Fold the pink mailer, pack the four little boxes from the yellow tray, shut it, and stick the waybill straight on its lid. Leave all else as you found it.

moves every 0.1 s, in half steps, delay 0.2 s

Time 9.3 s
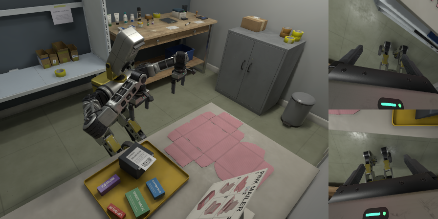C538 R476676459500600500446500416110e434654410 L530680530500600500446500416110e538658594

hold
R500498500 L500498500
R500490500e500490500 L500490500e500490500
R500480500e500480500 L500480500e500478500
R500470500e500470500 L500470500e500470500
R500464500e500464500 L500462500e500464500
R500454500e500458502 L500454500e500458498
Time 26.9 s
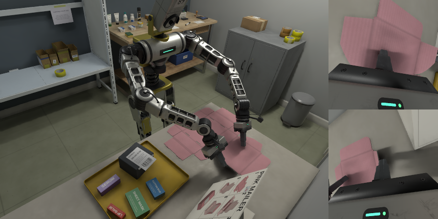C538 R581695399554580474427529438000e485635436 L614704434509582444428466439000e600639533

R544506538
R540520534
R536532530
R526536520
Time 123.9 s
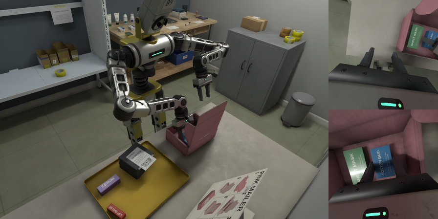C538 R538703440524593472424500435063e464637420 L567673496524593471423500436050e597628569

R500494500
R498460506
R492422514
R480402528
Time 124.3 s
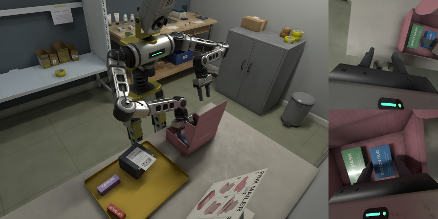C538 R538700441524593472424500435061e464636420 L567673496524593471423500436050e597628569

R468406532498504498500
R450442494488516494500
R434480448478530488503
R424496420472540484500
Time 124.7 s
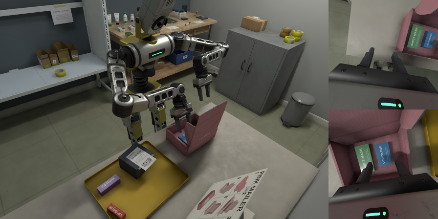C538 R533682445525592469422500437061e461628417 L567673496524593471423499436050e597628569

R418496412472544484496
R412496408474544488500
R408498408478546494500
R406500412484546498500
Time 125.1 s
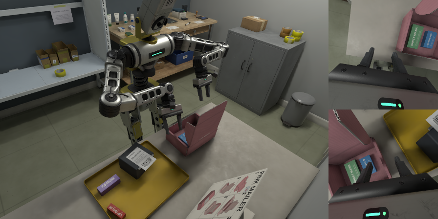C538 R514681426521579442406500467058e444628416 L567673496524593471423499436050e597628570

R404498414488546498500
R404498414492546500500
R404500416498546500503
R406500420506546498500
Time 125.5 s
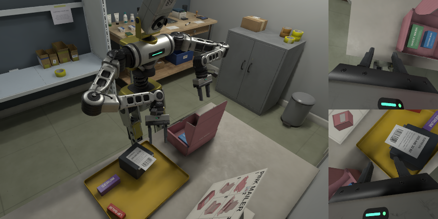C538 R496680409503573432400500497058e428626417 L567673496524593471423499436050e597628570

R406500422512546496494
R408502424516546496500
R410504426518546494496
R412506430522544488500
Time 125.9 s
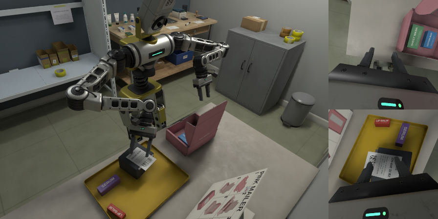C538 R473681389478578442406501535055e414622422 L567673496524593471423499436050e597628570

R414508436526542482500
R422510442526538480500
R436508452522532484500
R464504472512518490503
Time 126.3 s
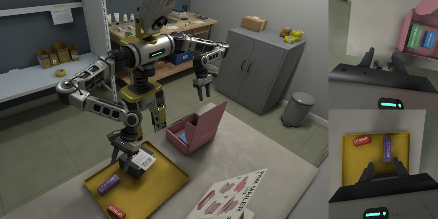C538 R454683374473590466422501563055e406620426 L567673496524593471423500436050e597628569

hold
R500500500500500500496
hold
hold
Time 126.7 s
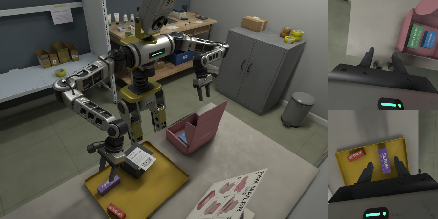C538 R450683371475593473428500569054e405620426 L567673496524593471423500436050e597628569

hold
R502534498500500502500
R502568494e522508486
R502580496
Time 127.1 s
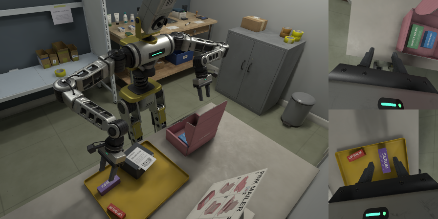C538 R450688370474593473428500569054e406620425 L567673496524593471423500436050e597628569

R502568498498500500500
R498556502
R500540500500500500471
R500522500
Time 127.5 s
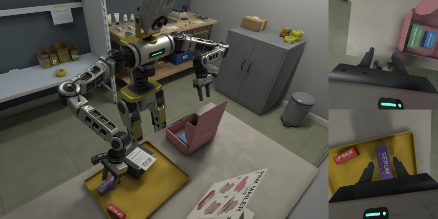C538 R450701370473592473428500569054e410623423 L567673496524593471423500436050e597628569

hold
R500506502500500500500
R500498502
R500462500
R498420498500500500490
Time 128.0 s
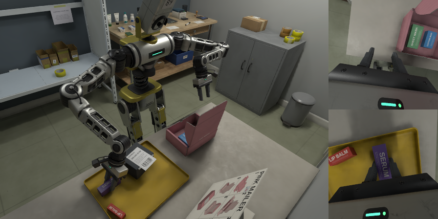C538 R450703370473592473428500569031e411624423 L567673496524593471423500436050e597628569

R500390498
R506390504500498500500
R540432534500482500500
R574480568500464502500
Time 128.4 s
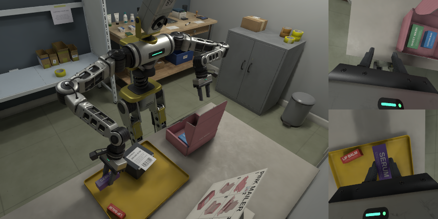C538 R451683370474593472428500569031e407619425 L567673496524593471423500436050e597628569

R592502584500456502500
R596504584502456500500
R596502584502456500500
R594500584502454500500e542500478
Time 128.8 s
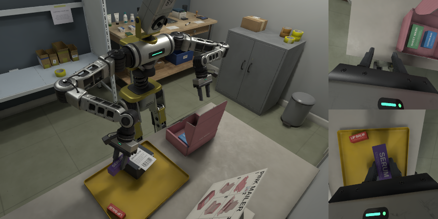C538 R466680384481592466412500548031e409620424 L567673496524593471423500436050e597628569

R594502586502454500500
R594502588500454500500
R592504590500456500500
R594504588502456498500
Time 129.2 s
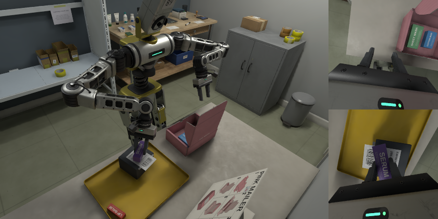C538 R486681403493592463401499516031e421621419 L567673496524593471423500436050e597628569

R598502586502454500500
R598502586502454500500
R596504586500456500500
R594504586500456500500e600504500
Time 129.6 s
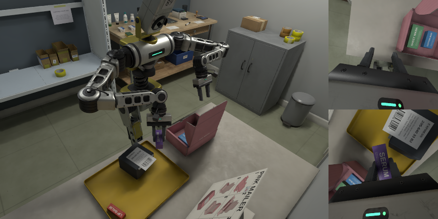C538 R507681422506593463402499481031e440624415 L567673496524593471423500436050e597628569

R594504586502454500500
R596504584502456498500
R598504574500464498500
R600504564500472500500
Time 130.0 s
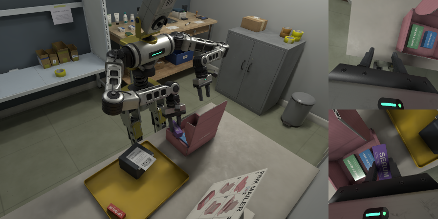C538 R528682441517593467414499450031e463626417 L567673496524593471423500436050e597628569

R596504548
R582504534500496498500
R548502518
hold
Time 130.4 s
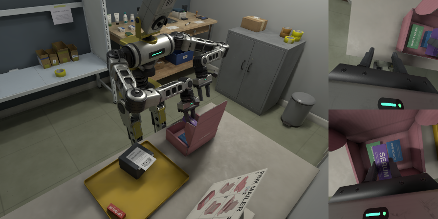C538 R549683454522593471423498436031e482627426 L567673496524593471423500436050e597628569

R500498498
hold
hold
hold
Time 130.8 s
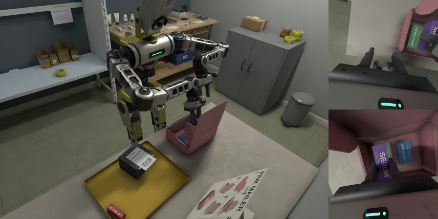C538 R552683456523593471423499436031e484627426 L567673496524593471423500436050e597628569

hold
R500498498
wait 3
R504526492
R510552484502498500500
R510562484
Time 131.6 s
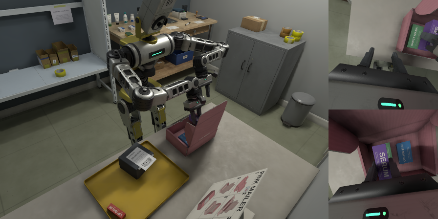C538 R553685455523593471423499436031e483628426 L567673496524593471423500436050e597628569

R508556488500500498500
R504546496
R500534500500500500515
R500518500500500500512
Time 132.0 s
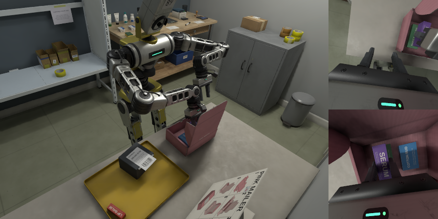C538 R555697452524593471423500436031e483634428 L567673496524593471423500436050e597628569

hold
hold
R498494502
R496464504
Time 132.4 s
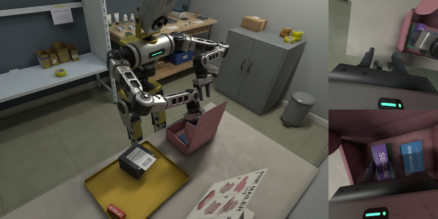C538 R555700452524593471423500436043e483635428 L567673496524593471423500436050e597628569

R490434510
R478420526
R464426536500502500503
R442454508500510500500
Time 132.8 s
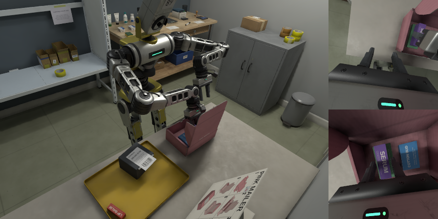C538 R552688455524593471423500436043e483629426 L567673496524593471423500436050e597628569

R420484470500518500505
R400500448498524500500
R390502442498526500505
R390500440498528500500
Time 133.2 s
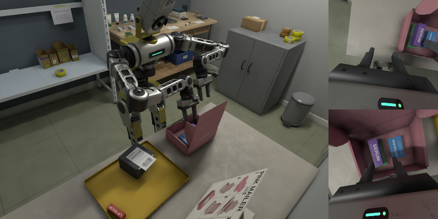C538 R539682453522592469418501443051e471626420 L567673496524593471423499436050e597628570

R394500436498528500504
R400500430498530500500
R404500424498530502504
R408500418498530502500
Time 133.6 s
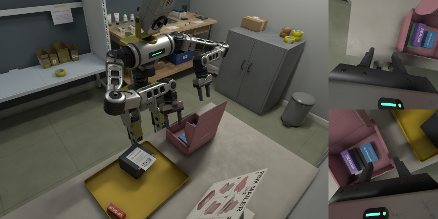C538 R513681437515592463407501464060e446625415 L567673496524593471423499436050e597628570

R410500414498530500505
R416502412496530500500
R422502410496530500504
R428500404496530500500
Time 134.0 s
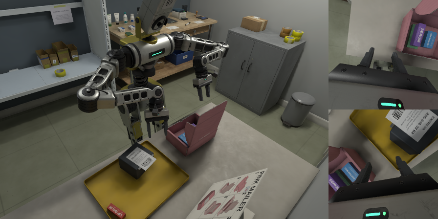C538 R496682421507591460401500483069e422622418 L567673496524593471423499436050e597628570

R432498400498530500504
R438496396498530502500
R442496392496530502505
R450494392496530500500
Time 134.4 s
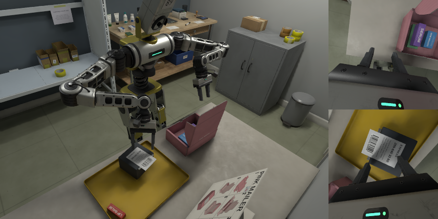C538 R479681397496590457400500508077e410620423 L567673496524593471423500436050e597628570

R456494392496530500504
R462496390498528502500
R468500386498526502504
R474500384496526500500
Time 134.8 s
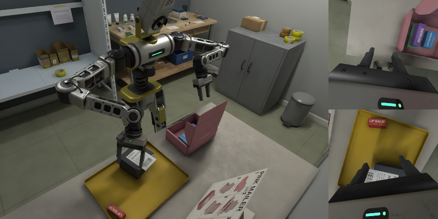C538 R469680373486590458405499530086e411620423 L567673496524593471423500436050e597628570

R480502386496526500503e564502472
R484502398496524502500
R488498416496518502500
R494498452498510500500
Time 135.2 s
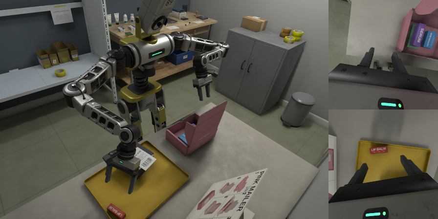C538 R464681348477589460412499548093e423621418 L567673496524593471423500436050e597628569

hold
hold
hold
hold
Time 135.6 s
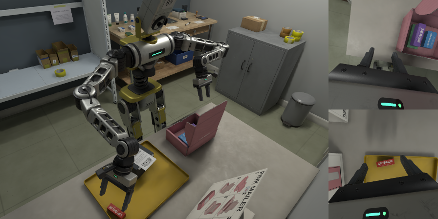C538 R463681342476589461415500552093e428621417 L567673496524593471423500436050e597628569

hold
hold
R502502502
hold
hold
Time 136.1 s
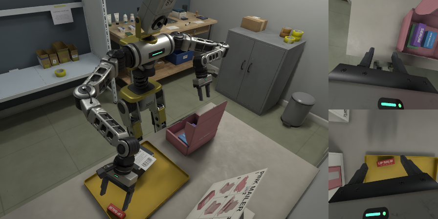C538 R463681342476588460415500552093e428621417 L567673496524593471423500436050e597628569

hold
R500536504500500500503
R500574506500502500500
R500586504500502502496
R504576502
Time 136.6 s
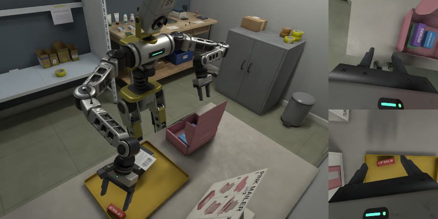C538 R463689343475588460415500553096e429624417 L567673496524593471423500436050e597628569

R504558502
R500540502498500498477
R500520500
hold
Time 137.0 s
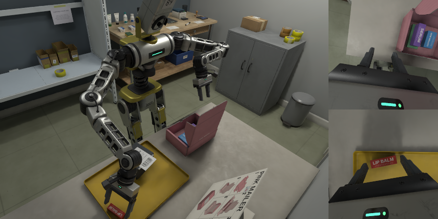C538 R463701344475588460415500553074e432629417 L567673496524593471423499436050e597628569

hold
R500506500502500500492
R500472500
R500428500
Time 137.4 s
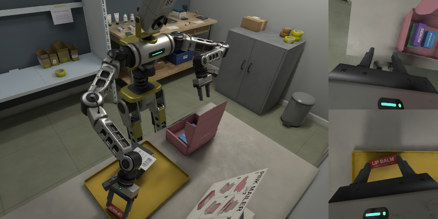C538 R463701344474588460415500553073e433629417 L567673496524593471423499436050e597628569

R500392502500500500504
R506388508498498500500
R524430534488486506500
R542474562476474512500
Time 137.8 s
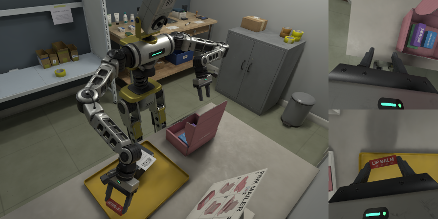C538 R464685344475588460415500553073e427622417 L567673496524593471423500436050e597628569

R554496580470466514500
R562500590472462514500
R566498594474462510500
R566496596478462506500
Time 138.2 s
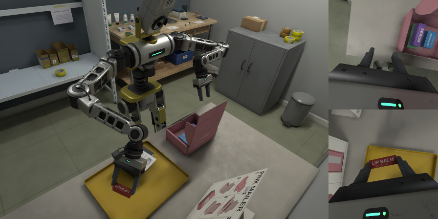C538 R475678361480575437405500531073e420621419 L567673496524593471423500436050e597628569

R566498598486460504500e504500498
R568498600490460502500
R568500600494462500500
R566504600500462500500
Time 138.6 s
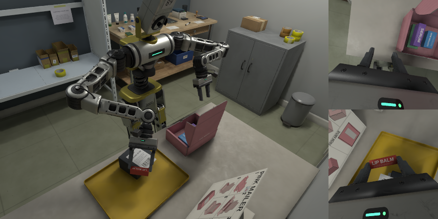C538 R487677379496567425400500505073e420622419 L567673496524593471423500436050e597628569

R564504600506462502500
R562504606512460504500
R562502608518460506500
R560504608522462508500
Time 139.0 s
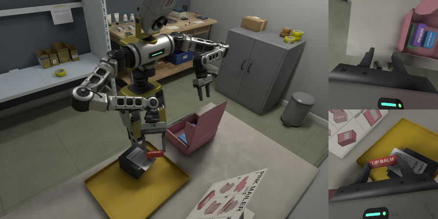C538 R503678405519568430404499473073e427624417 L567673496524593471423500436050e597628569

R562508610526462512500e564496488
R564514612530462516500e578494490
R574514604528468516500
R584512588522476512500
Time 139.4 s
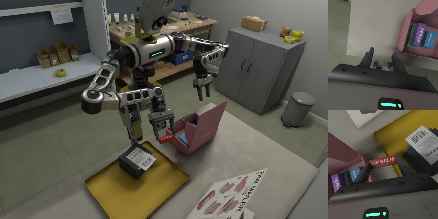C538 R516679429530582451416499446073e441624415 L567673496524593471423500436050e597628569

R586510564512484508500
R578506544
R552502524
R520500508
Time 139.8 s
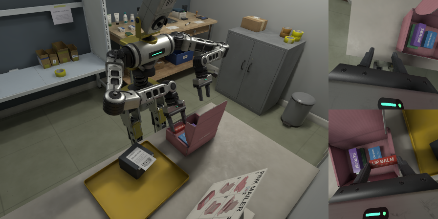C538 R532681443529588463423499436073e463626417 L567673496524593471423500436050e597628569

hold
R500500500
hold
L502500500500498500490
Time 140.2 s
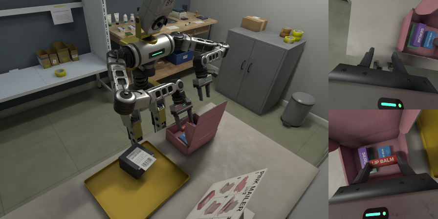C538 R536682445530588464423499436073e466626418 L567673496524593471423500436050e597628569

R504518490 L508506486500496516500
R512544476502500498500 L518512466498494538490
R516558472 L526514454496490550500
R514558480 L526510450492490554490
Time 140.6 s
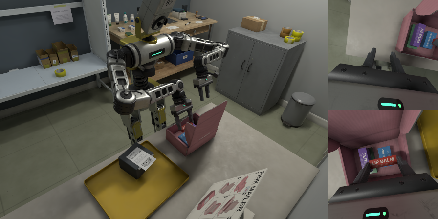C538 R537684444530588464423500436073e465628418 L568674494516594471425493435030e597628571

R508548490 L526508450488490554500
R504536496500500500514 L530508448486488552490
R502522498500500500513 L532508446484488550500
R500514500 L534508446480490550490
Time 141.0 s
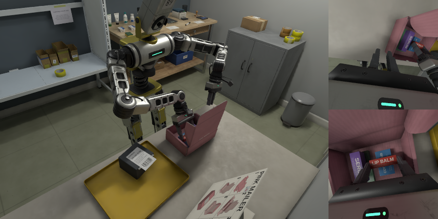C538 R540696440530588464423500436073e465633419 L574676483481592464439461431010e596632573

R498492502 L536508444478490550500
R494458504 L536506444476488548500
R482428518 L522502462482492532500
R470428538500500498497 L508500484492496514500
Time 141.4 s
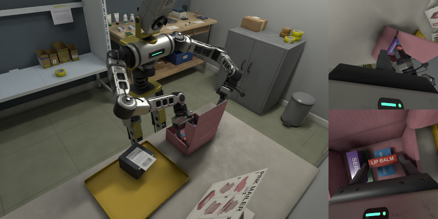C538 R540695440530588464423500436086e465631419 L582678471453572449465432435000e594641569

R488438550506514496500
R524444554516532494497
R548446556522542492500
R552446554524546490497
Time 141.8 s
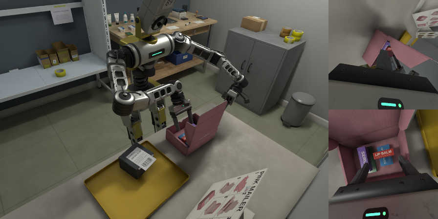C538 R537680449530589465419504442080e470627420 L584678467447563444475425439000e593643567

R548446546522548486500
R544444536522550484500 L500500500
R540444522520548482500
R534444510516548480496e524466510
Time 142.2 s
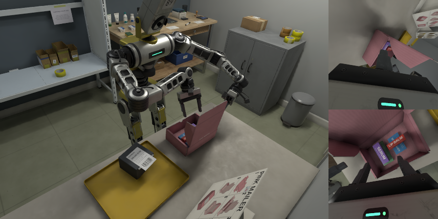C538 R547668460526592471405519475077e483626426 L584678467447564444475425439000e593643568

R528446494514548476500e512460504
R524446480512548476497
R516444464510548476500e492476494
R510444452508548474497e478462486 Le500498502
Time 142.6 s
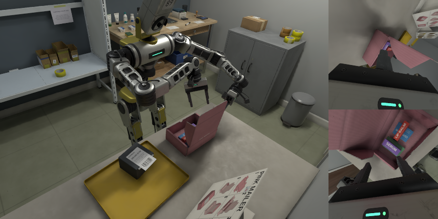C538 R555654460531591472409537518070e486619427 L584678467447564444475425439000e593643568

R504442436504548472500e470462482
R500440424502548474497
R496444422500544476500
R494452426498540478500
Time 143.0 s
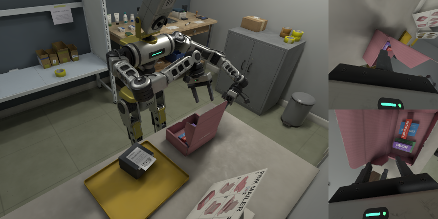C538 R556642447537585463431551550064e481612424 L584678467447564444475425439000e593642568

R494468448498528484500
hold
R500498498
hold
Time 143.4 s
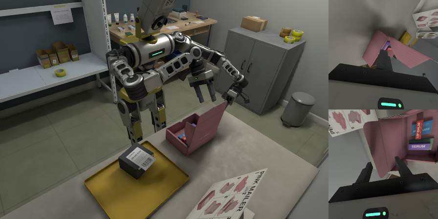C538 R555635436538581455449559563064e477610422 L584678467447564444475425439000e593642568

hold
R518500488500500502500 L510512476
R540500472502498504503 L524528444
R548516462504498504500 L528542420
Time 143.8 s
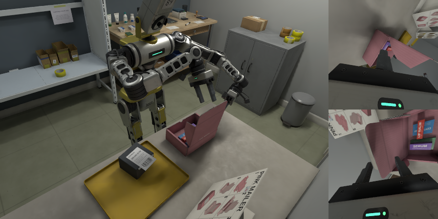C538 R556634436538581455448559562064e478610422 L584678467447564444475425439000e593643565

R542534462504500504493 L524550408502500498500
R526544470504500502500 L498554418
R512544482504500502480 L464556438
R498540498500500500500 L448546468
